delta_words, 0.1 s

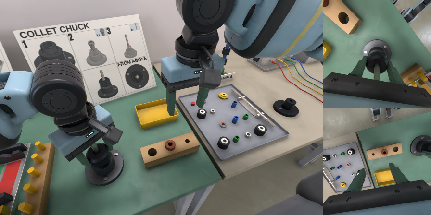R 58 254 265, 0 100 0, -94 0 -34, 66. L -160 356 196, 0 100 0, -64 0 -77, 53. Base. Camera 1230, 0 70 72, 100 0 0

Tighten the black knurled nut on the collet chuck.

R right 0 tipaway 0 L left 1 cw 16 close 10 B500500500
